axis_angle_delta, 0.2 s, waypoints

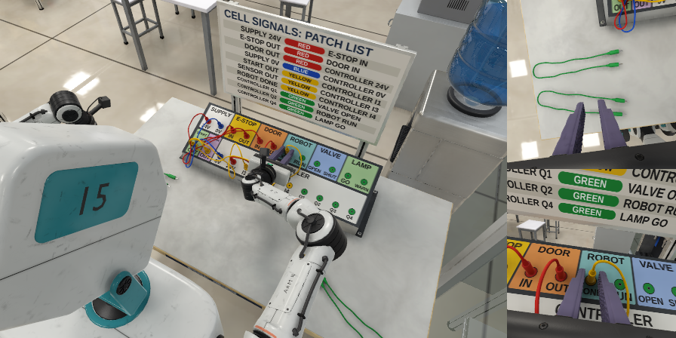R 734 -24 121, 93 0 -36, 0 -100 0, 23. L 397 412 183, 17 0 -98, 0 -100 0, 23. Base. Camera 14 -272 981, 55 29 -79, 47 -88 0

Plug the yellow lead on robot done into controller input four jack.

right position: -2.0 -0.1 0.9
left position: 0.0 0.0 0.0
base: 0.0 0.0 0.0
